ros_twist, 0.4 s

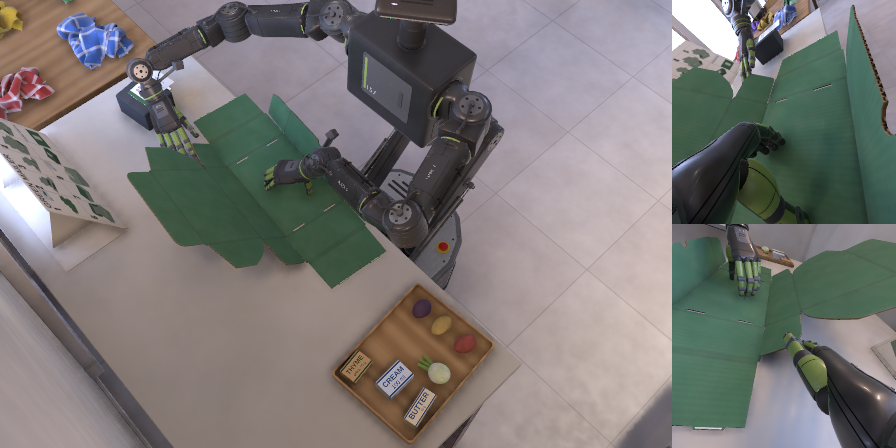R 451 -428 797, -27 16 -95, 44 90 3, 28, tips 55 104 74, 26 140 101, 4 154 102, -18 145 97, -40 123 85. L 354 -95 795, 1 -2 -100, -43 90 -2, 91, tips 14 8 123, 21 -98 125, 4 -98 124, -13 -99 121, -28 -98 106. Base. Camera 1056 772 2506, -36 -35 -87, -71 70 1

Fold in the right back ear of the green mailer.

right_twist: {linear: {x: -0.070, y: 0.016, z: 0.026}, angular: {x: 0.03, y: -0.13, z: 0.08}}
right_gripper: {position: 0.028}
right_thumb: {thumb_x: 0.000, thumb_y: 0.000, thumb_z: 0.000}
right_index: {index_x: 0.002, index_y: 0.006, index_z: -0.007}
right_middle: {middle_x: 0.000, middle_y: 0.000, middle_z: 0.000}
right_ring: {ring_x: 0.000, ring_y: 0.000, ring_z: 0.000}
right_little: {little_x: 0.000, little_y: 0.000, little_z: 0.000}
left_twist: {linear: {x: 0.000, y: 0.000, z: 0.000}, angular: {x: 0.00, y: 0.00, z: 0.00}}
left_gripper: {position: 0.076}
left_thumb: {thumb_x: 0.000, thumb_y: -0.003, thumb_z: 0.001}
left_index: {index_x: 0.000, index_y: 0.000, index_z: 0.000}
left_middle: {middle_x: -0.001, middle_y: -0.003, middle_z: 0.000}
left_ring: {ring_x: 0.000, ring_y: 0.000, ring_z: 0.000}
left_little: {little_x: 0.000, little_y: 0.000, little_z: 0.000}
cmd_vel: {linear: {x: 0.000, y: 0.000}, angular: {z: 0.000}}
